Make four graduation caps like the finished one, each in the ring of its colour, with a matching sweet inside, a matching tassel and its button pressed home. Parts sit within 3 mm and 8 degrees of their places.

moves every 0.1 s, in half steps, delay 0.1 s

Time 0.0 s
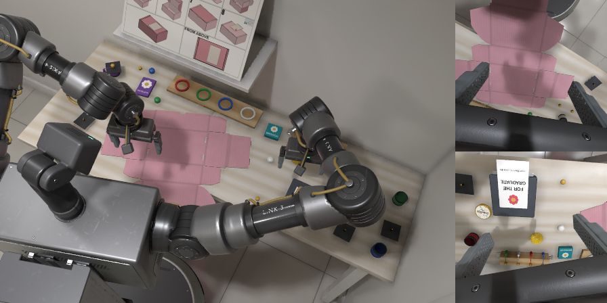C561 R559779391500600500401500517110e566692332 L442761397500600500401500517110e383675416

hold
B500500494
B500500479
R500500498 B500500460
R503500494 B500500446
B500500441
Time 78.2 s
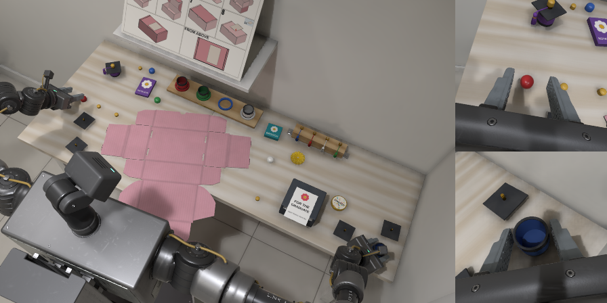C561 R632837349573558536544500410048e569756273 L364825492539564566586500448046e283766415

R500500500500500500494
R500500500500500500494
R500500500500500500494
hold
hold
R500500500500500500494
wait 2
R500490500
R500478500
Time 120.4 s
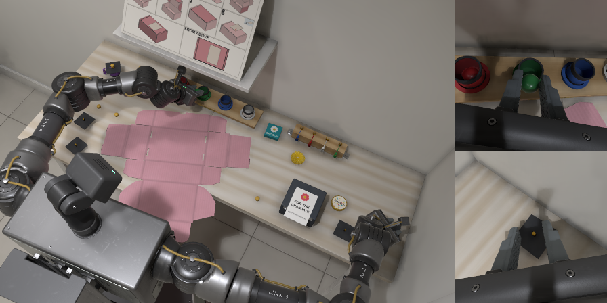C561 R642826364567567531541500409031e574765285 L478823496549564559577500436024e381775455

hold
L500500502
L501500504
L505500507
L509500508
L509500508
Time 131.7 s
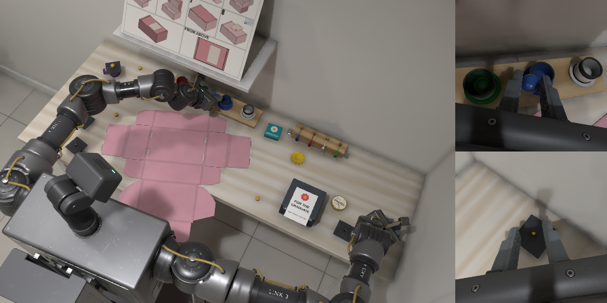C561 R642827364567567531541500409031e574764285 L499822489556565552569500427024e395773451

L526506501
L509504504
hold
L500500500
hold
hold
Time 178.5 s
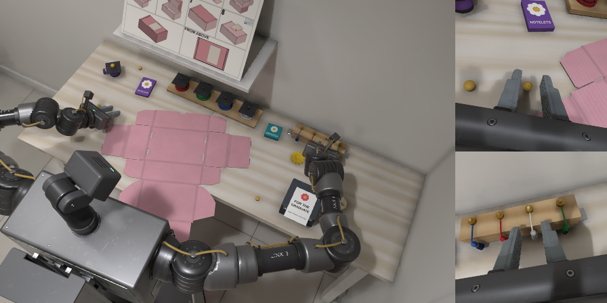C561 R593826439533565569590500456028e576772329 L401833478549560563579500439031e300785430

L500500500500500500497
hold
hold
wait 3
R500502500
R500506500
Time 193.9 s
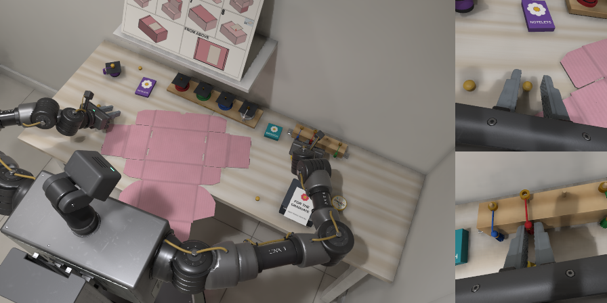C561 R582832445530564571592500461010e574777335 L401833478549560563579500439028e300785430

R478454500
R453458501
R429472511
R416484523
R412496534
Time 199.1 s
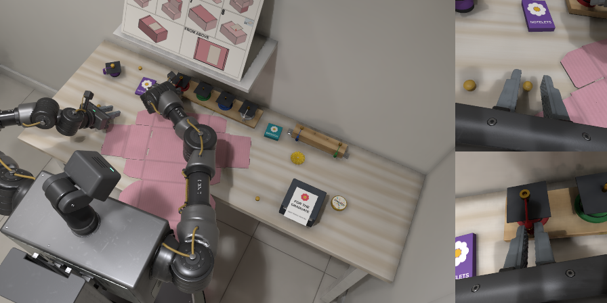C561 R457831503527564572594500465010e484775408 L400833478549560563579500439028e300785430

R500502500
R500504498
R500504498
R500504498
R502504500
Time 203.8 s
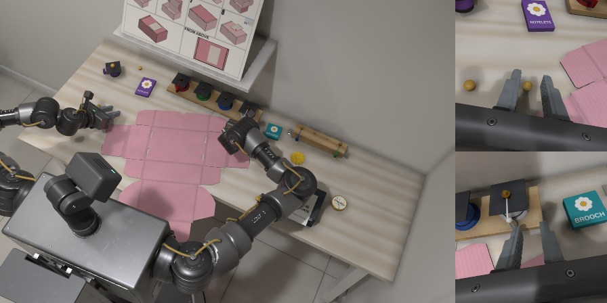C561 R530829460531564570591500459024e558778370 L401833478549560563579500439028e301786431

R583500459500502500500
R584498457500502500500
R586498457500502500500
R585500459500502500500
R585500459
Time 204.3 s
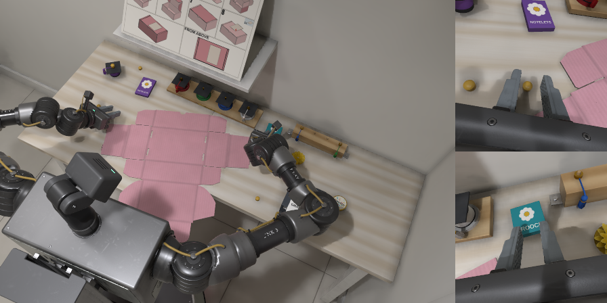C561 R551828449532564569591500458024e570777350 L401833478549560563579500439028e301786431

R587500460500502500500
R588502458
R584502457
R583500459
R584502463
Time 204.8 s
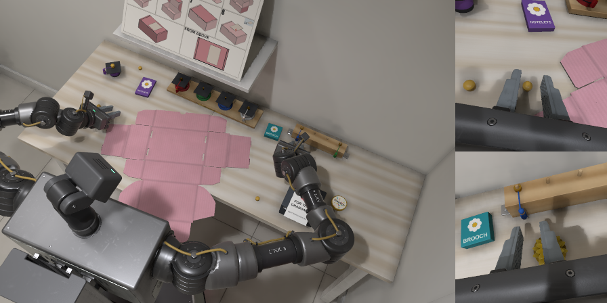C561 R573829439533564569590500456024e576776331 L401833478549560563579500439028e301786431

R585506470
R588514478
R587520484
R576524486
R559520491
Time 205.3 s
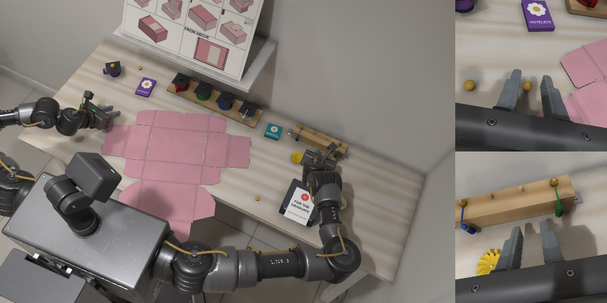C561 R593831432533565569590500457024e577776322 L400833478549560563579500439028e301786431

R540516495
R523510498500502500500
R508504500
hold
R500500500
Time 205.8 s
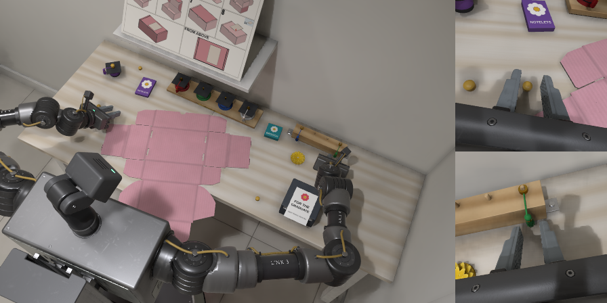C561 R603835431533564569590500456024e577777322 L401833478549560563579500439028e301786431

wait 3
L500502500
L500506502500500500503
L501510504
L501510504
L502512502500500500496
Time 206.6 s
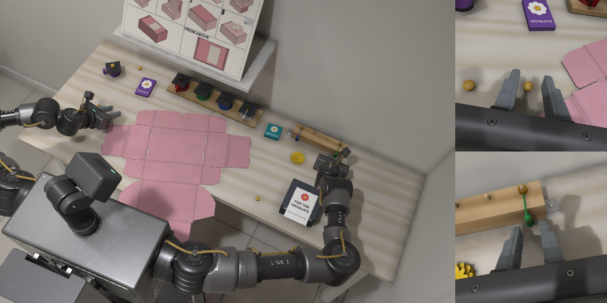C561 R603835431534564569590500456024e577777322 L401834478549560563579500439031e301787430

L500512500
L500514500
L500512500
L500512500
L500508500
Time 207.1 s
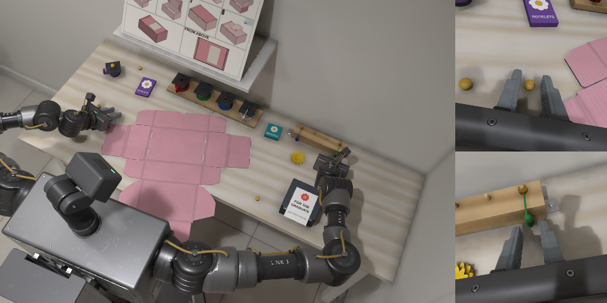C561 R603835431534564569590500456024e577777322 L401837479549560563579500439027e301789430

L500504500
L500502500
hold
hold
L500500500500500500473
hold
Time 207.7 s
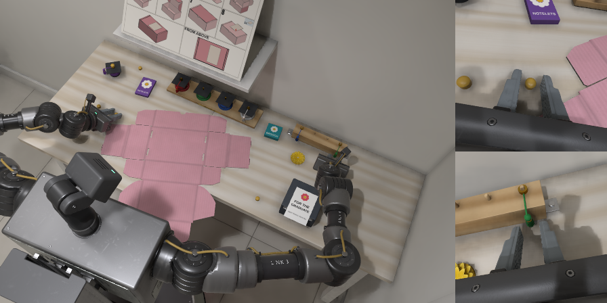C561 R603835431534564569590500456024e577777322 L401838479549560563579500439027e301789429

hold
hold
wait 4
L500494500
L502484500
L507468505
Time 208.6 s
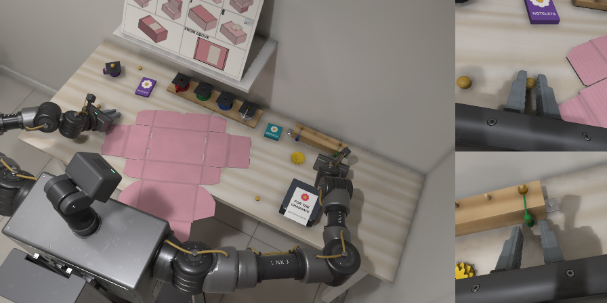C561 R603835431534564569590500456024e577777322 L401838479549560563579500439014e301789430

L515454509
L533448521
L553452531
L568460540
L572466540
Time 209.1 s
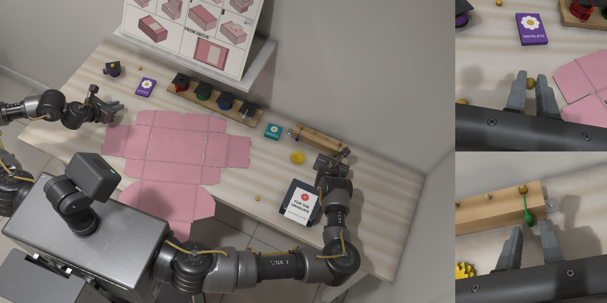C561 R603835431534564569590500456024e577777322 L407827482549560563579500439014e308785437

L574472539
L576476539
L578480541
L577480543e579486534
L578482541
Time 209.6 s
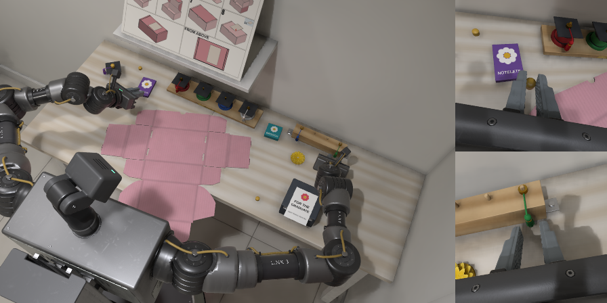C561 R603835431534564569590500456024e577777322 L426821493549560563579500439014e329783449

L576482541500500500500
L578486541
L578488541
L577496543
L575506545
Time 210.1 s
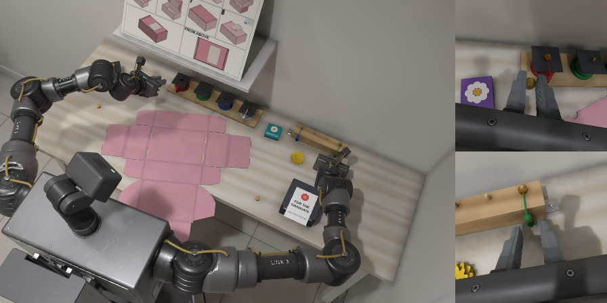C561 R603835431534564569590500456024e577777322 L447817504549560563579500439014e349780455

L562514536
L546518527
L527516517
L514514511
L505508505
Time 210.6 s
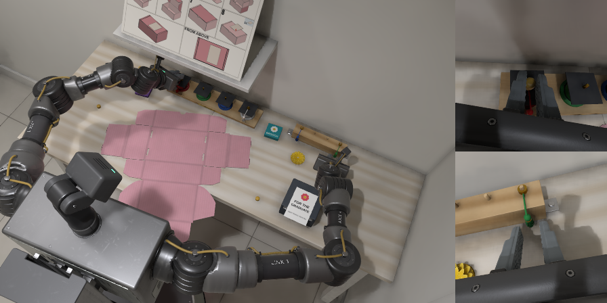C561 R603835431534564569590500456024e577777322 L461820512549560563579500439014e365782455

hold
hold
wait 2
L500502500
L500504498
L498506498
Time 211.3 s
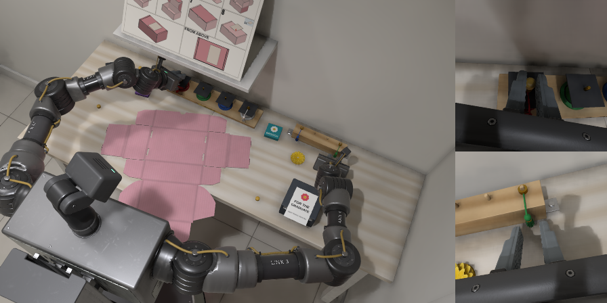C561 R603835431534564569590500456024e577777322 L462821513549560563579500439014e365782455

L498506498
hold
L500502500
L500502500
L500504500
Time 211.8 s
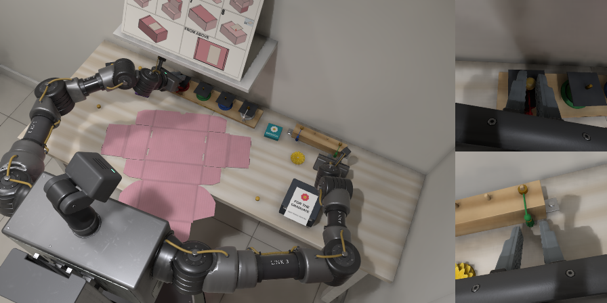C561 R603835431534564569590500456024e577777322 L462822512549560563579500439014e365783455

hold
L500502500
hold
L500502500
L498502500
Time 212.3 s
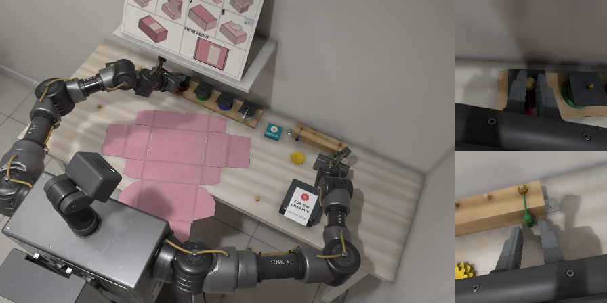C561 R603835431534564569590500456024e577777322 L462823512549560563579500439014e365783455

L498504500
L498504500
L500504500
L500504500
hold
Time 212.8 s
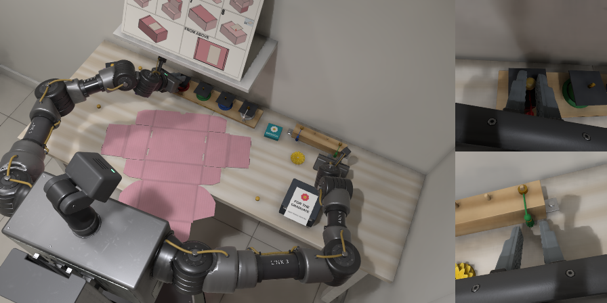C561 R603835431534564569590500456024e577777322 L462824512549560563579500439014e365783455

hold
hold
hold
L500504500
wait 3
L500506500
hold
hold
L500508500
hold
hold
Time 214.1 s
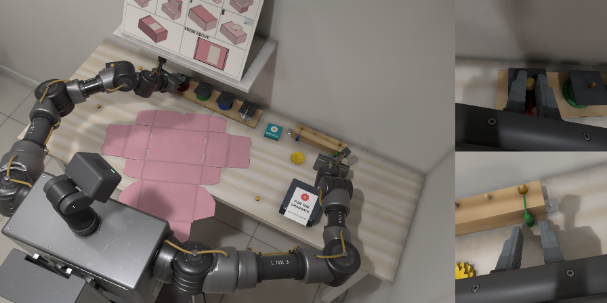C561 R603835431534564569590500456024e577777322 L462824512549559564579500439014e365784455

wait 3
L500504500
L500502500
L500500500
L500498500
L498496500
L498494500
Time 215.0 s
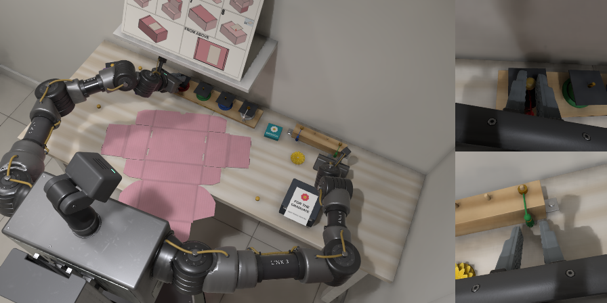C561 R603835431534564569590500456024e577777322 L462824512549560563579500439014e365784455

hold
hold
hold
hold
hold
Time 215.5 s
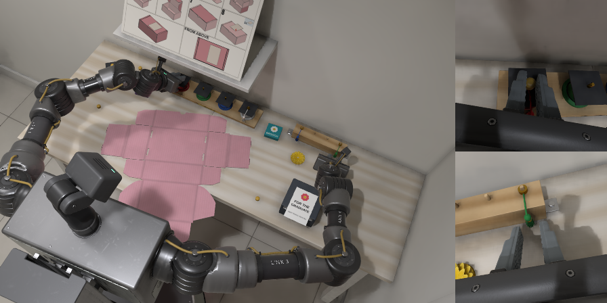C561 R603835431534564569590500456024e577777322 L461823512549560563579500439014e365783455

L500502500
hold
L500504500
hold
L500504500
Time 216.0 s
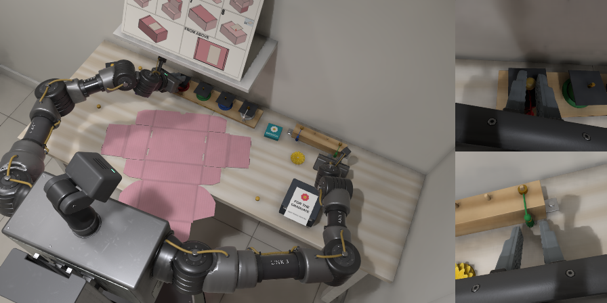C561 R603835431534564569590500456024e577777322 L462824512549560563579500439014e365783455

hold
L498502500
hold
hold
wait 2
L500502502498500500514
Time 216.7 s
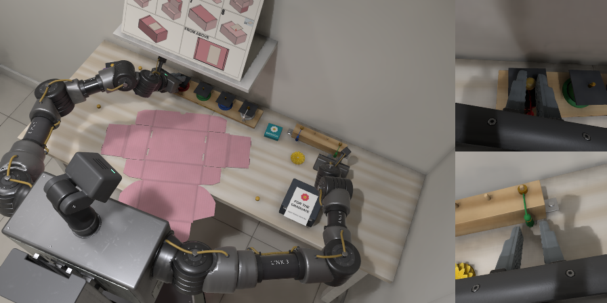C561 R603835431534564569590500456024e577777322 L462824512549560563579500439014e364784455

hold
hold
hold
L500498500
hold
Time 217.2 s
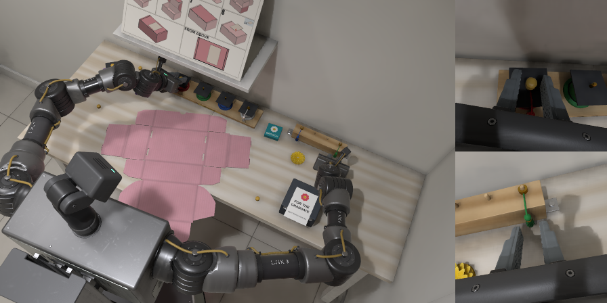C561 R603835431534564569590500456024e577777322 L462824513549560563579499439028e364784455

hold
hold
R501502504
R504504509
R506506511
R504506511
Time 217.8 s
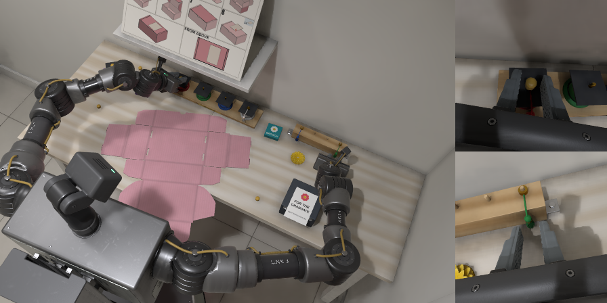C561 R603835432534564569590500456024e577777323 L461824512549560563579499439028e364784455

R505504507
R503504505
R501502504
hold
R500498502
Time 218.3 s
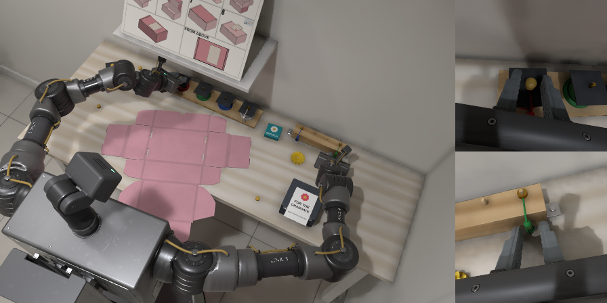C561 R604837434534564569590500456024e576778325 L462824513549560563579499439028e364784455

R500498500500500500475
hold
hold
hold
hold
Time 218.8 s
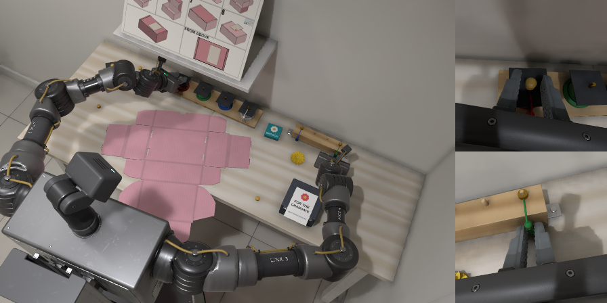C561 R604837434534564569590500456011e576778325 L462824513549560563579499439028e364784455

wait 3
R500496500 L500494500
R500490500 L498486498
R500480500 L495472495
R498470498 L485466491
R498458500 L464470487
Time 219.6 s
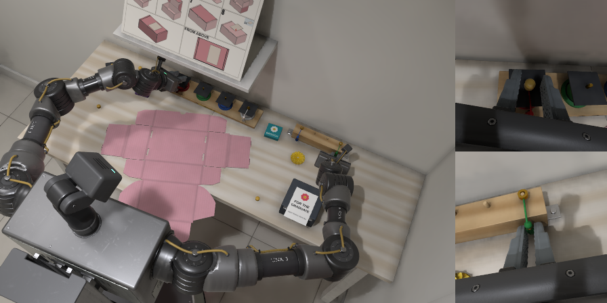C561 R604835434534565569590500456010e576778325 L461821512549560563579499439028e364782455

R494452499 L440482482
R475450501 L426492482
R452458505 L426498480
R432472515e501486515 L427502478
R418486525 L429504476
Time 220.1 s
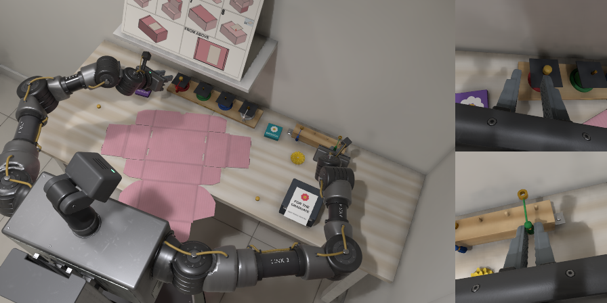C561 R599824434534564569590500456010e577773324 L447817508549560563579499439028e350781455

R412494534 L431508477
R411498538 L431508479
R413500538 L429512476
R414502536 L430514474
R412502536 L428514474e424496469
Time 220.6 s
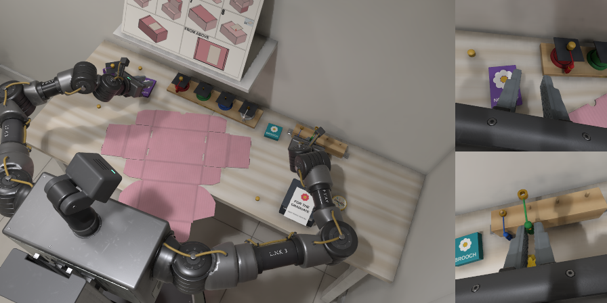C561 R578822443534564569590500456010e575773335 L429819502549560563579499439028e332782450

R412502534 L427516476
R410500534 L428514474
R410498534 L428514474500502500500
R412496536 L429514476
R413498538 L431516477
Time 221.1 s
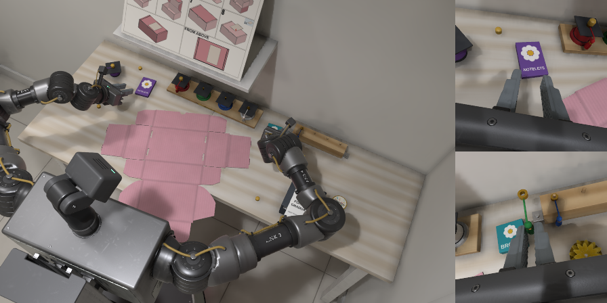C561 R553822452533564569590500456010e567775357 L409823495550560563579500438028e310782439

R415502539 L431518477
R415502541500498500500 L429518478
R413500538e441494576 L428522480
R411500538e438478578 L430526484
R409504538e432458579 L441528489
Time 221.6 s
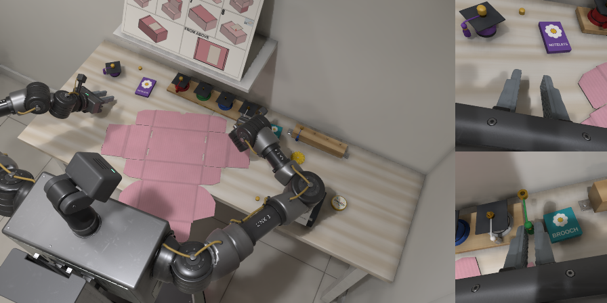C561 R533822462533564569590500457010e557775373 L392827490550560563579500438028e297780428

R409504540e424444577 L456524494
R411504538e419446570 L474520497
R416502537e418452566 L487514502
R416502537e416472555 L496508501
R415504539e415492549
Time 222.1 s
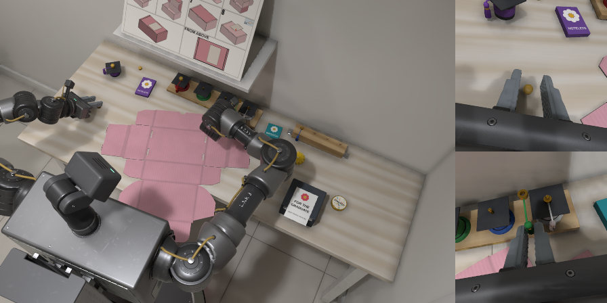C561 R510823472533564569590500457010e538763391 L382833488550560563579499438028e290779421

R413504540
R415506541
R423506540
R432508538
R447512535
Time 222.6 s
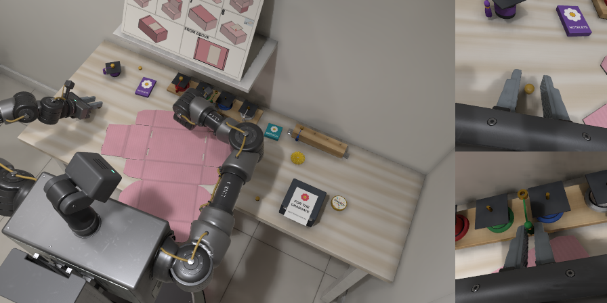C561 R487825483533564569590500457010e513764404 L382833488550560563579500438028e290779421

R460516529
R473516525
R480514521
R487510516
R492506511
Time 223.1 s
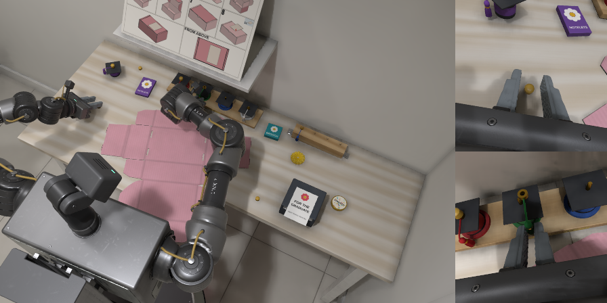C561 R479828490533565569590500457010e504766406 L382833488550560563579500438028e290779421

hold
hold
hold
R500502500
R502504500
R502506500
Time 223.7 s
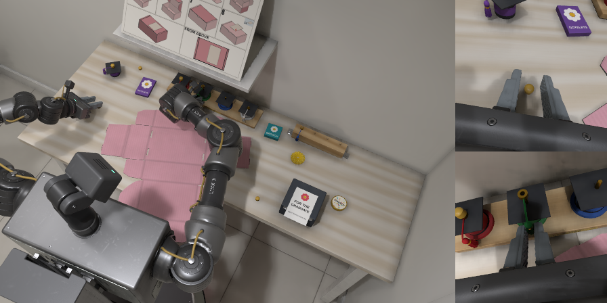C561 R478829491533564569590500457010e503767407 L382833488550560563579499438028e290779421

R502506500
hold
R498502500
R500502500
R500502500
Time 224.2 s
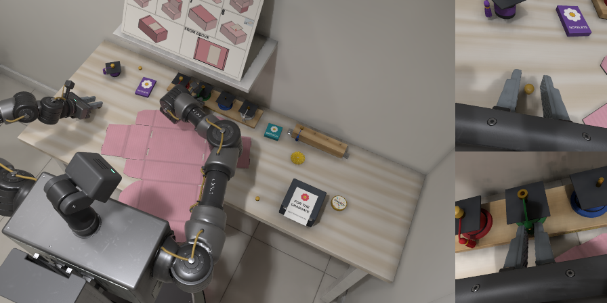C561 R478830491533564569590500457010e503767407 L382833488550560563579499438028e290779421

R502502500
R500502500
R500502498
R500502498
R500504500
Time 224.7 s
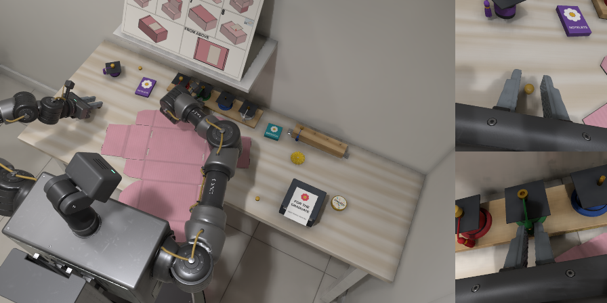C561 R478831491533564569590500457010e503768407 L382833488550560563579499438028e290779421

R500506500
hold
R500504498
R500504498
R500504498
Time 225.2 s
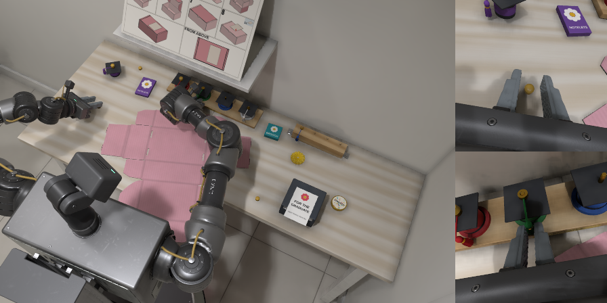C561 R478832491533564569590500457010e503768407 L382833488550560563579499438028e290779421

R500504500
R502504500
R502504500
R500504500
hold
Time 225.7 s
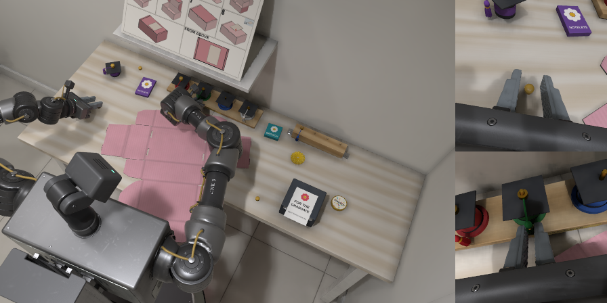C561 R478833491533564569590500457010e503769407 L382833488550560563579499438028e290779421

hold
hold
R500500500500500500515
R500500500500500500514
hold
hold
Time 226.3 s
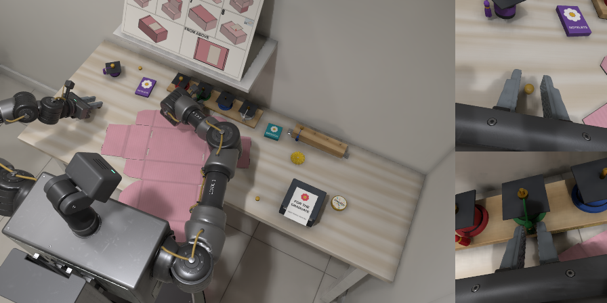C561 R478834491533564569590500457024e502769407 L382833488550560563579499438028e290779421

hold
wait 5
L502504498500500500503
L503508496
L503512496
L502512498500500500496
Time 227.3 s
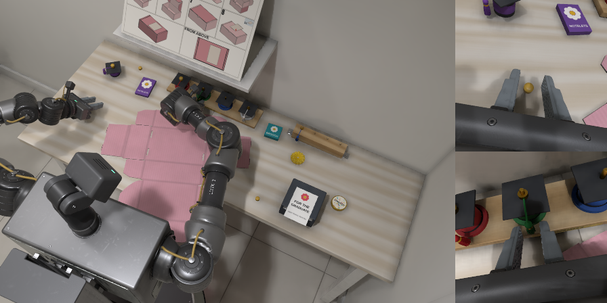C561 R478834491533564569590500457024e503769407 L383834488550560563579500438031e290780421

L502512498
L502512500
L500512500
L500510500
L500508500
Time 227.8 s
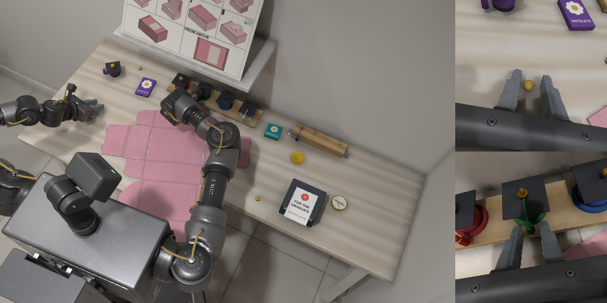C561 R478834491533564569590500457024e503769407 L383837488550560563579500438027e290781421

L500504500
hold
hold
hold
L500500498500500500473
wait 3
